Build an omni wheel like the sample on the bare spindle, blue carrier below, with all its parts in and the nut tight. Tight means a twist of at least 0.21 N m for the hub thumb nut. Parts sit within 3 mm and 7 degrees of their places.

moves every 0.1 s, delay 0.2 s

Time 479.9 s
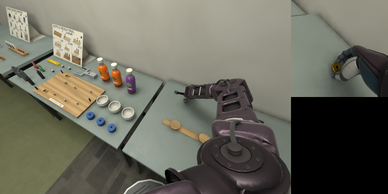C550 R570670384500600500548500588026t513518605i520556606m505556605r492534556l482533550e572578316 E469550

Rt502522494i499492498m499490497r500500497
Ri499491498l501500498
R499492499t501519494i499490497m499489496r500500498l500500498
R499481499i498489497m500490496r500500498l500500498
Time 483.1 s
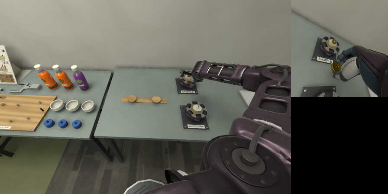C550 R570631384500600500548500588023t513520604i520556605m506555606r491536547l482535543e587559311 E469550

hold
hold
hold
hold
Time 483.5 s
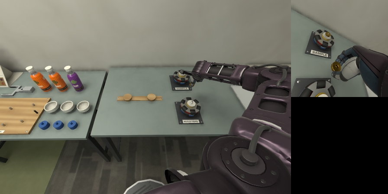C550 R570632383500600500548500588023t513520604i520556605m506555606r491536547l482535543e589559308 E469550

hold
hold
hold
R497496494500503500500
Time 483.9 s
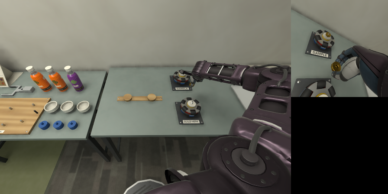C550 R570631383500600500548500588023t513520604i520556605m506555606r491536547l482535543e589559308 E469550

R495493486500506499500
R494498473500509499500
R494507462501512499500
R499516459500514499500t502516496i498492498
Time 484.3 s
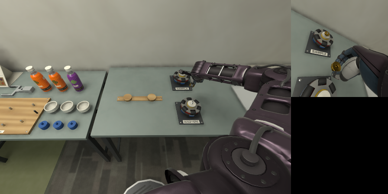C550 R569630379501600500553499585023t513520604i520556605m506555606r491536547l482535543e590559306 E469550

R504522462500513499500t503518495i498491498m500492497
R505523473500510499500t503520494i498490497m499491496
R504519484500506499500t502517495i499491497m500493497
R501511493t501516495
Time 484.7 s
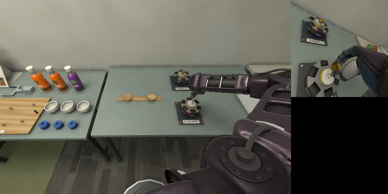C550 R570637364503600501567498574023t514521604i520557605m506555606r491536547l482535543e593559303 E469550

R500503498499501500500
R499499499t500513496i498492498m500495498
hold
Rt500514497
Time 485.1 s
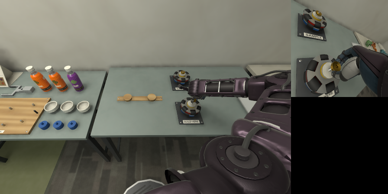C550 R571641361503600500570498571023t514521604i520557605m506555605r491536547l482535543e592560303 E469550

R499502500
R498505500
R498506500
R499506500
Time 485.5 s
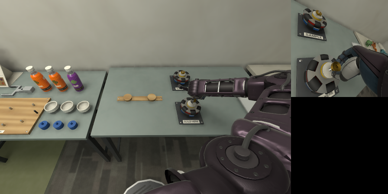C550 R570642361503600500570498571023t514520604i519557605m506555605r491536547l482535543e592560303 E469550

R499504499
R499501499
hold
hold
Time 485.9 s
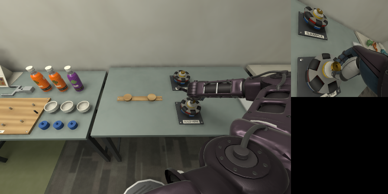C550 R570644361503600500570498571023t514521604i519557605m506555605r491536547l482535543e591561304 E469550

R499504500
R499508500t499515496m500494498
R500506500
R499502499m500493498
Rt501517495i500491498
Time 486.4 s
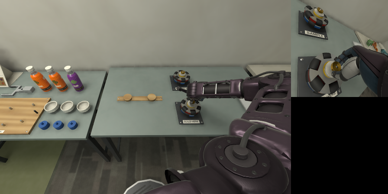C550 R570646362503600500570498571023t513521604i519557605m506555605r491536547l482535543e590562305 E469550

Rt501518494i499490497m499491497
Rt501514496i499492498m499493498
Rt500505499i499497499m500498499
Rt500498500i500501500m501502500
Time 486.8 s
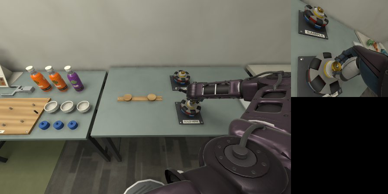C550 R570646362503600500570498571023t512521604i520557605m506555606r491536547l482535543e590562305 E469550

Rt500496500i500503500m501504500
Rt500495500i499505500m501505500
Rt500490500i500511500m500513499r500498502l500499501
Rt500493500i500508500m500510499r500499502l500498505
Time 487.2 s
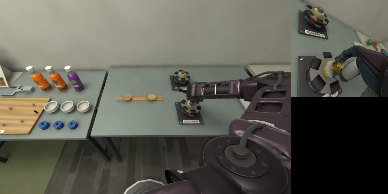C550 R570647362503600500570498571028t512519604i520560605m506558606r491536547l482535543e590562305 E469550

Ri501504500m499506500r500498506l500499504
Rr500500504
Rr500499503l500500501
R501499501r500500502l500500501
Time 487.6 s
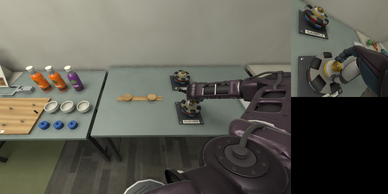C550 R570647362503600500570498571045t512511604i520568605m506568605r492534551l482533547e590562305 E469550

R505498506500500501500l500500501
R508497512500500502500r500500502l501500501
R505498514500500502500r500500502l501500501
R500499514
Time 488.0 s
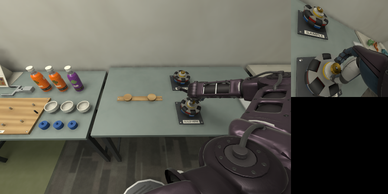C550 R572646363502600500570499571045t512511604i520567605m505568605r492534554l481534548e590562305 E469550

R500499514t503508501l500500501
R503499513t503511501
R507499508t501514500
R510499503t499515500l500499501
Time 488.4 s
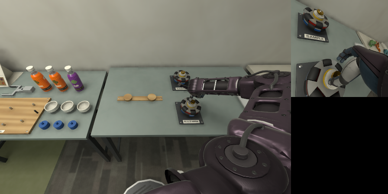C550 R573646369500600500570500571054t514502604i520567605m505568605r492534555l482533549e589563307 E469550

R513499498t497513499
R513500494t494509499
R511500489t492505499
R507500486t491499500
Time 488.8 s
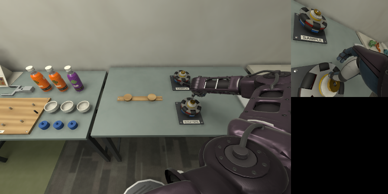C550 R576646370500600500570500571039t519517604i520567605m505568605r492534555l482533550e589562306 E469550

R501500487t494495500
R497500490t496493501
R493500493t500493501
R490500496t502492501
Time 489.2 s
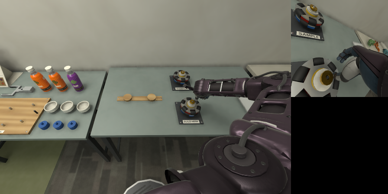C550 R578646366501600500570500571037t510519604i520567605m505568605r492534555l482533550e591561304 E469550

R488500500t503493501
R485500504t505492501
R485500509t508492501
R488500513t512495501
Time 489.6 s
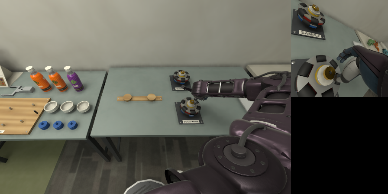C550 R575647365501600500570500571043t503512604i520567605m505568605r492534555l482533550e590562305 E469550

R494500514t515501501
R501499513t514507500
R507499510t509511500
R509499505t503511500
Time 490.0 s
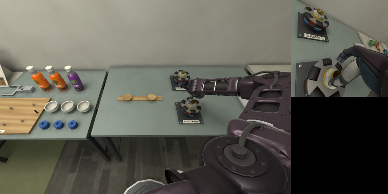C550 R573647369501600500570500571055t514500604i520567605m505568605r492534555l482533550e589563307 E469550

R510499499t500509500
R510500494
R509501490t493504500
R508501487t491501500
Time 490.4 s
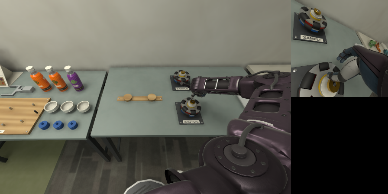C550 R576646370500600500570500571043t523513604i520567605m505568605r492534555l482533550e589563306 E469550

R504501486t488497501
R499501485t487491501
R492501488t488487501
R488501493t491484501
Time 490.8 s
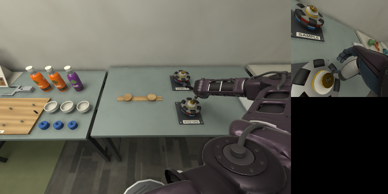C550 R578646366500600500571500571032t518524603i520567605m505568605r492534555l482533550e591561304 E469550

R485501500t496484501
R485500504t500486501
R487500508t505490501
R490499511t509496501
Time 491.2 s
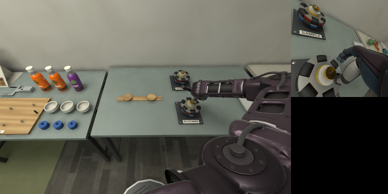C550 R575647365501600500570500571045t503510604i520567605m505568605r492534555l482533550e591562304 E469550

R494499512t511501501
R499499512t511506501
R505499509t509510501
R509499505t505513500
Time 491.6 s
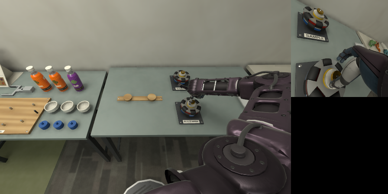C550 R572647369501600500570500571057t510498604i520567605m505568605r492534555l482533550e589563307 E469550

R512499500t502514500
R512499495t498514500
R511499490t496511500
R510499487t490508500
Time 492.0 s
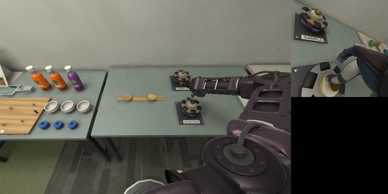C550 R576647370500600500570500571048t523507604i520567605m505568605r492534555l482533550e589563306 E469550

R506500485t488502500
R500500485t487496500
R493500489t488491501
R488501494t491488501
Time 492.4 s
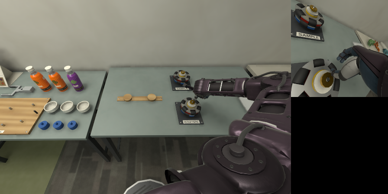C550 R578646366500600500571500571032t518523603i520567605m505568605r492534555l482533550e591561304 E469550

R486501500t495488501
R486502504t499488501
R487501509t504489501
R489500511t508493501e492501509
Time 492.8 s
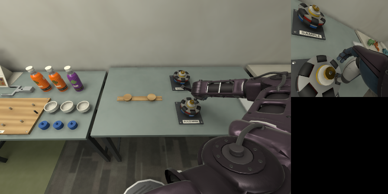C550 R575647365501600500570499571040t503515603i520567605m505568605r492534555l482533550e591561304 E469550

R494500513t512498501
R498499514t515504502
R505499511t516509502
R510500507t511514501
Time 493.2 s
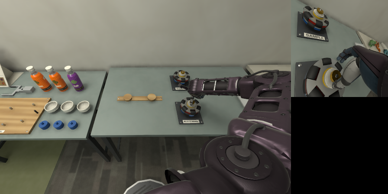C550 R572647369501600499570500572057t504499603i520567605m505568605r492534555l482533550e589563308 E469550

R512500501t505515500
R512499495t500515499
R510499490t496512499
R509499487t492507500
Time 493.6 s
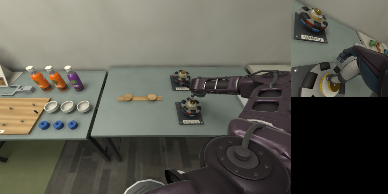C550 R576647370500600500570500571045t524511604i520567605m505568605r492534555l482533550e589562306 E469550

R504499486t490501501
R499500487t489495501
R493501490t490490501
R489501494t492486501
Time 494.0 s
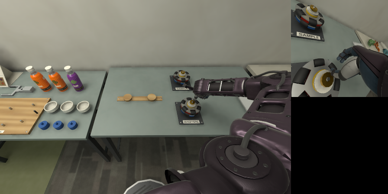C550 R578646366501600500571500571031t517524603i520567605m505568605r492534555l482533550e591561304 E469550

R486501499t495484502
R484501501t499482502
R481500496t503483501
R480500491t508487501
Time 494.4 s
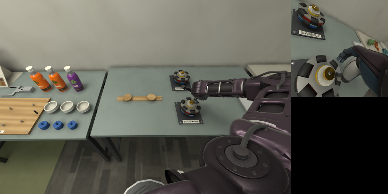C550 R575647365501600500570499571037t504518603i520567605m505568605r492534555l482533550e591561305 E469550

R488500492t508496501
Rt504504501
Rt502507500
hold
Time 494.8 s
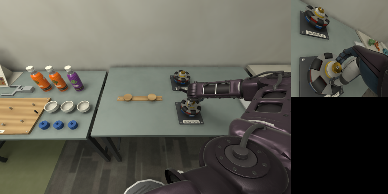C550 R570647362501600500570499571052t511503604i520567605m505568605r492534555l482533550e591562305 E469550

Rt500504500
R499499500
R503499504t500501500
R507500510
R505500513
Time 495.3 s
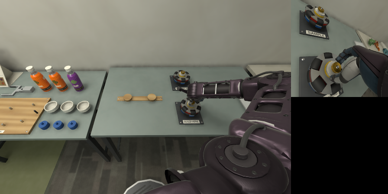C550 R570647362501600500570500571045t512511605i520567605m505568605r492534555l482533550e590562305 E469550

R500500513
R500500513t502506500
R503500512t503509500
R507500509t502512500
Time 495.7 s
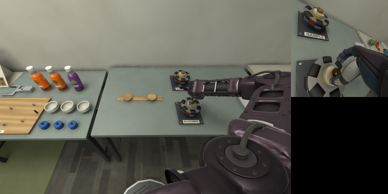C550 R572647368500600500570500571052t511503604i520567605m505568605r492534555l482533550e589563308 E469550

R510500505t500513500
R513499499t497513500
R513499495
R512499490t492507499
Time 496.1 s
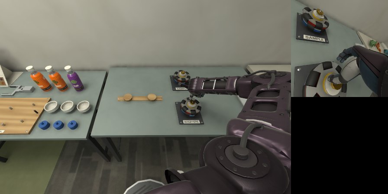C550 R574647370500600500570500571047t517509604i520567605m505568605r492534555l482533550e588563307 E469550

R509500487t491501499
R507500482t491496500
R504499479t494494500
R495499482t499493501
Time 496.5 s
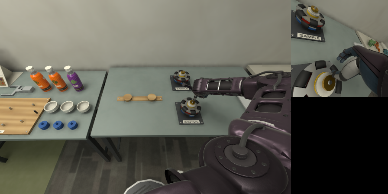C550 R578647367501600500570500571035t512521603i520567605m505568605r492534555l482533550e591561304 E469550

R484499488t503494501
R476500496
R475501503
R484500504
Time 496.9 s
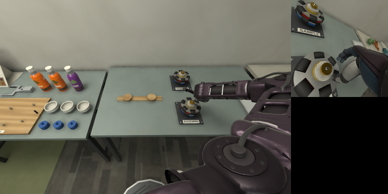C550 R576647361501600500570499571042t510513604i520567605m505568605r492534555l482533550e593560303 E469550

R493500501
hold
hold
R500500500
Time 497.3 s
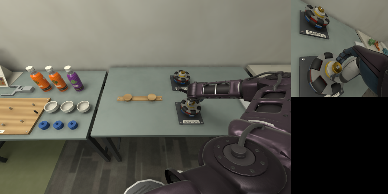C550 R570647362501600500570500571044t512511605i520567605m505568605r492534555l482533550e590562305 E469550

R500500501500497500500
R500500501500480500500
R501500500500462500500
R501499498500453500500
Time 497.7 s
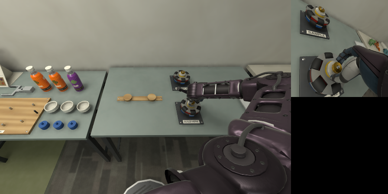C550 R570647362501600500569500572044t512511605i520567605m505568605r492534555l482533550e590562305 E469550

R500499498500452500500
R499499499500459500500
R499499500500467501500
R500499500500471501500
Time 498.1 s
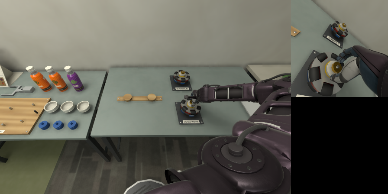C550 R570648362501600500515500599044t512511605i520567605m505568605r492534555l482533550e596558299 E469550

R500499499500477500500
R499499499500483500500
R499499499500488500500
R499499500501490500500
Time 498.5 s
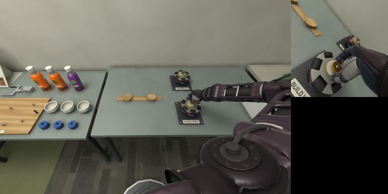C550 R570648362501600500472501596044t512511605i520567605m505568605r492534555l482533550e597557297 E469550

R498500499500490500500
R498500499500490500500
R498500499500489500500
R498499499500489500500
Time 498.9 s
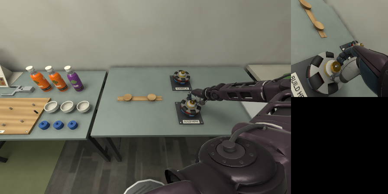C550 R571647362501600500457500590044t512511605i520567605m505568605r492534555l482533550e597557297 E469550

R498499499500490500500
R498499499500489500500
R498499499500480500500
R498498500500469500500
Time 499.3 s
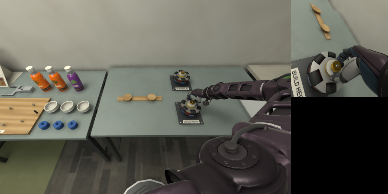C550 R571648362500600500444500583044t512511605i520567605m505568605r492534555l482533550e596558298 E469550

R497498501501461500500
R498499501501455500500
R499499500500453500500
R499499500500451499500
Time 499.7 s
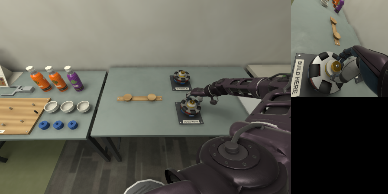C550 R570647362500600500416500553044t512511605i520567605m505568605r492534555l482533550e593561302 E469550

R499500499499458499500
R498500498499477499500
R499500498499493499500
hold
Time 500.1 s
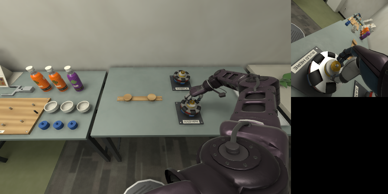C550 R570647363499600501401500490044t512511605i520567605m505568605r492534555l482533550e582571311 E469550

hold
hold
R498499497500500500500t500505500i500495500m500495500
R497499495
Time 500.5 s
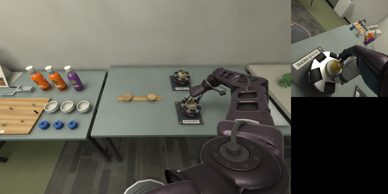C550 R570647363500600500401500484044t512511605i520567605m505568605r492534555l482533550e579572313 E469550

Rt500505500i500495500m500495500
R499500497t500505500i500495500m500495500
Rt500505500i500495500m500495500
R498499499500503500500t500505500i500495500m500495500
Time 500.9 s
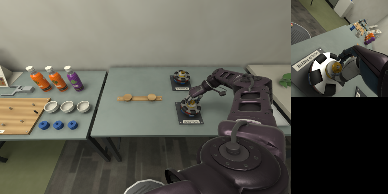C550 R570647362500600500401500484035t512516605i520563605m505563605r492534555l482533550e581571312 E469550

R498499499500520500500t500505500i500495500m500495500
R499499499500538500500t500500499i500495500m500495500
R499499498500547500500i500495500m500494500
R499499498501549500500t502509498i499497499m500497498
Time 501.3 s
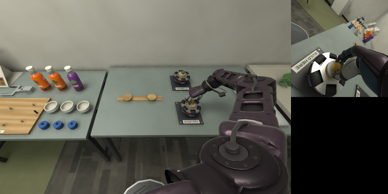C550 R570648361500600500400500495026t512519605i520557605m505558606r492534555l482533550e584570309 E469550

R500499499501546500500t503522494i499493497m500492496r500500498l501500498
R501500499500542500500t504531490i498489496m499487494
R501499500500533500500t504530488i498487495m499484493r500500497
R500498500501521500500t503528489l501500498
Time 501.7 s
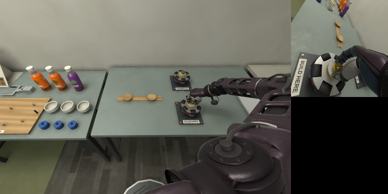C550 R570648361501600500419500559023t512521604i520555605m505557606r492534555l482533550e595560300 E469550

R500499500500513500500i497486495m500483492r500500498
R500499500500510500500r500500498l501500498
R501499500500509499500r500500498l500500498
R501499500500509499500
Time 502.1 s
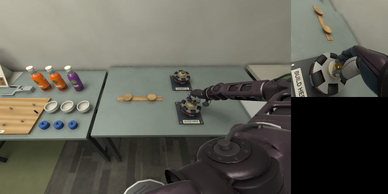C550 R570648361500600500445500583021t513523604i520555605m504558606r492534552l483533547e597557298 E469550

R501499499500509499500t501527489r500500498l500500498
R500499499500509499500
R500499499500509499500
R501499499500510499500r500501498l500501499
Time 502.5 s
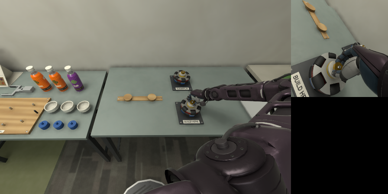C550 R570648361500600500457500590021t514523604i520555605m505558605r492534550l482533545e597556297 E469550

R501499499501510499500
R501499499500517499500
R502499499500527499500t500526490r499501499l500501499
R502499499501533499500
